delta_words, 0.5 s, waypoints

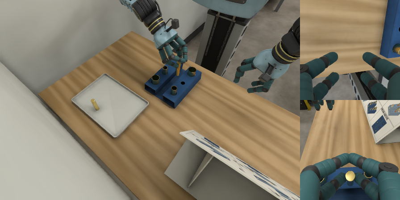R 98 426 456, 58 62 -53, -68 0 -73, 0, tips 18 -6 128, 19 4 127, -19 13 131, -19 -12 130. L 311 437 364, -20 97 16, -74 -26 62, 36, tips 19 27 132, 19 -26 131, -19 -26 131, -19 26 132. Base. Camera 594, -3 83 56, 100 3 0

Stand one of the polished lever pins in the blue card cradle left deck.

R right 33 down 40 near 5 ccw 4t500515492i500478485m500468480r500531481 L right 0 close 1i500500500m500500499r500500500 B500500500
